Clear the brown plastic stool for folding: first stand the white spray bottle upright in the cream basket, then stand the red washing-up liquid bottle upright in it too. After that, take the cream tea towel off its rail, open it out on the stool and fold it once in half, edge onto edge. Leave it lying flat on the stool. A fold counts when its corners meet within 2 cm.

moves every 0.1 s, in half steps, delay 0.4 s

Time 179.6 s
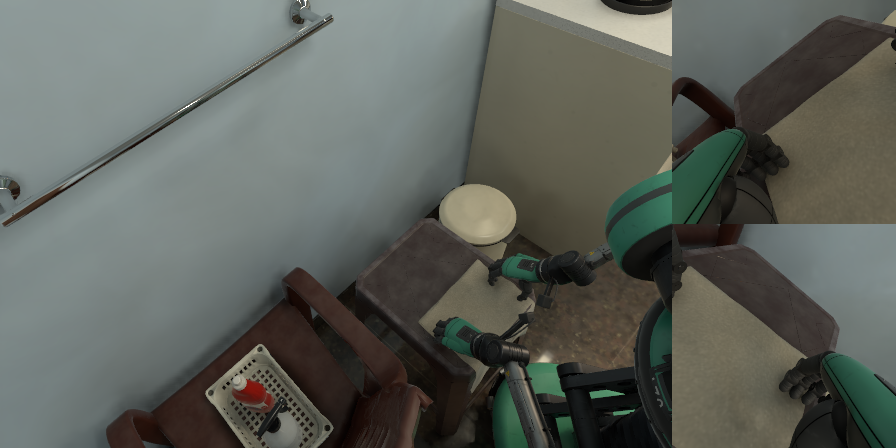C554 R578773383494600499423496564061t515509625i521585625m504585625r488585621l472587609e661668380 L544773349502600506567503426062t515492624i521415625m504415625r488415621l472413609e564703245

R495508506t502533494i500483498m500491499r500495500l500496500 L495508503t503466494i499516498m500508498r500504500l500504500
R494508508t503541489i500479496m500488498r500496500l500496500 L493508505t503459489i499521497m500512498r500504500l500504500
R495506506503500502500i500482496m500487498r500492500l500492500 L493506505i500517497m500513499r500508500l500507500
R498504506t501513495i500489498m500490499r500491500l500491500 L496502502t498519505i501494502m500502502r500504500l500503500
R499502504t500497503i500499501m500496501r500494500l500495500 L496502502i501487503m500497503l500501500
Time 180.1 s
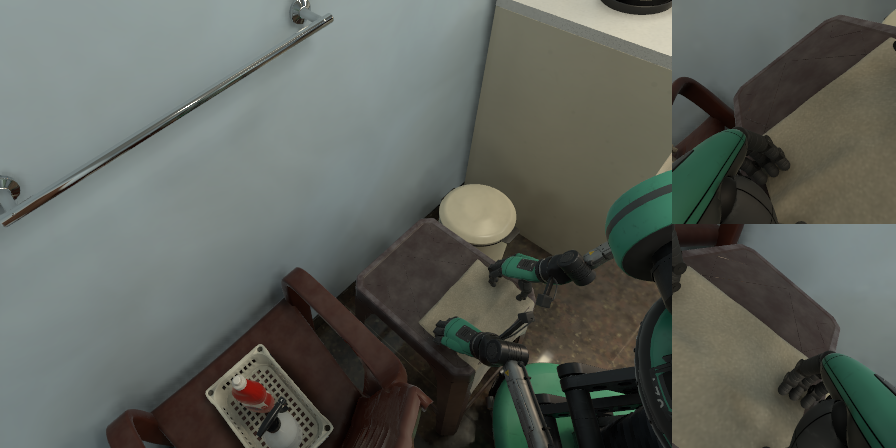C554 R577773383494600498423496564049t515516624i521577625m504581624r488580621l472581609e660668381 L544773350502600506567503426048t515483624i521422625m504419625r488420621l472419609e564703246

R496502505502500501500t498484507i500506502m500502502r500499500l500499500 L496504502i500490503m500497503r500502500l500502500
R496502505t498475508i500511503m500505503r500503500l500503500 L495506503t499510502i500496501
R496502505t498481505i500508502m500503502r500501500l501500500 L496508502499500502500t500502501i500504500m500502501l500501500
R498504506499500502500t498484503i500504501m499503502r500499500l500499500 L496508502500500503500t500496500i500505499m500501500r500506500l500505500
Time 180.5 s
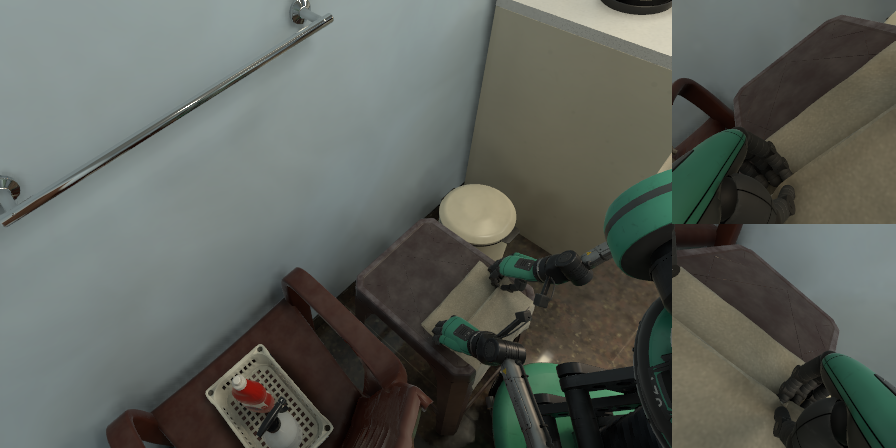C554 R576774385493600500423495564002t517547616i521561623m504567623r488570621l472572609e660669380 L543774351502600507567504426025t515470623i521430625m504429624r488426621l472424609e564703247

R499506504t499486503 L496508502t501486498i500509498m500503499r500506500l500506500
R500506503t498486503 Lt502478494i500511497m500505498r500506500l500506500
Rt498486503m500501501 Lt501484495i500508498l500504500
Rt498486502 Lt500495499i500503500r500503500l500504500
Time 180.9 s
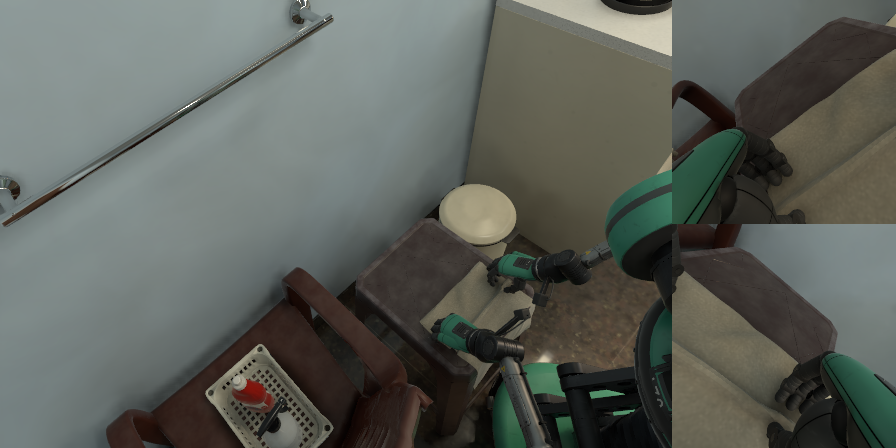C554 R575773386492600500423493564023t516532622i521570625m504570625r488571621l473573609e660670380 L542773352501600507567505426032t515477624i521430626m504430626r488429621l472426610e564702248

Rt498486502m500499500 Lt499504502i500498501m500501501r500503500
Lt499507503i500497501m500500501l500503500
Lt499506502r500502500
Rt499488501 Lt500505502r500502500l500502500
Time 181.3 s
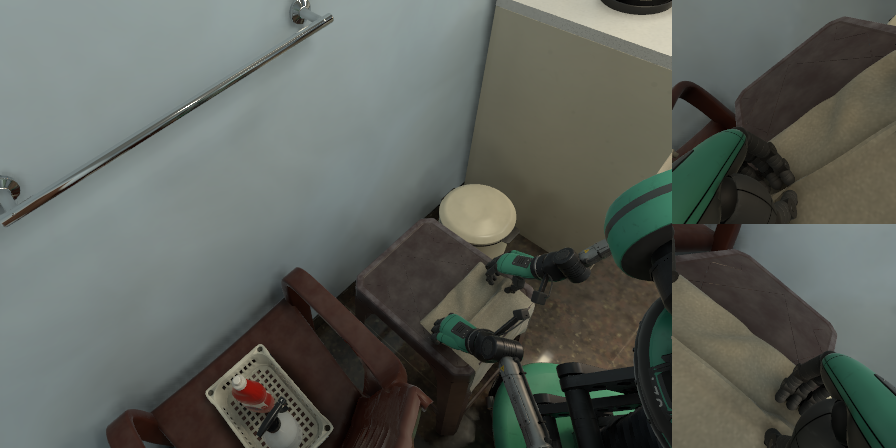C554 R574773386491600500423493564029t515526624i521570625m504571626r488570621l472572609e660669381 L541774352500600507567505426007t516458620i521439623m504435624r488435621l472433610e565702249

Lt500505502i500499501
R506510499t499486501i500503501m500503500r500503500l500503500 Lt500506502i500498501m500499501
R506502499t499486501
R504494501i500502500 Lm500500501r500501500l501501500
R502486501t498491500
